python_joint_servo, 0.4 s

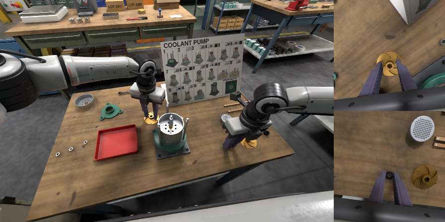R joints 102 68 -122 129 -99 71 -125, 335 -286 19, 0 0 -100, 9 -100 0, 19. L joints 91 7 -108 69 -83 74 -144, 521 20 21, 0 1 -100, -42 -91 -1, 36. Torso joints 335. Base. Head -7 50. Camera 146 -9 499, 63 -8 -77, -12 -99 0
right.servo_j([1.789, 1.191, -2.129, 2.247, -1.733, 1.248, -2.174])
right.gripper.move(0.019)
left.servo_j([1.592, 0.124, -1.882, 1.203, -1.444, 1.295, -2.511])
left.gripper.move(0.036)
torso.move(0.335)
base.move(0.000, 0.000, 0.000)
head.move(-0.122, 0.880)

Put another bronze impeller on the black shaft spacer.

right.servo_j([1.896, 1.230, -2.037, 2.286, -1.593, 1.384, -2.202])
right.gripper.move(0.018)
